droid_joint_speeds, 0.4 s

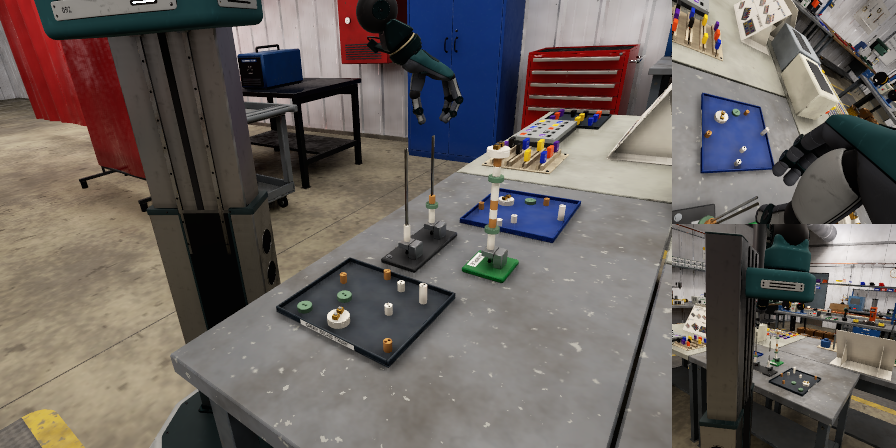R joints -107 58 105 -20 0, -115 536 288, 0 1 -100, -29 96 1, 32, tips 15 24 124, 21 70 126, 4 70 125. Torso joints 992. Base. Camera 815 500 473, -89 -18 -42, -16 98 -8

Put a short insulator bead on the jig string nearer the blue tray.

[0.00, 0.00, -0.01, 0.03, -0.01, 0.67, 0.000, 0.000, 0.000, 0.000, 0.000, 0.000, 0.000, 0.000, 0.000, 0.000, -0.132, 0.006, -0.214]
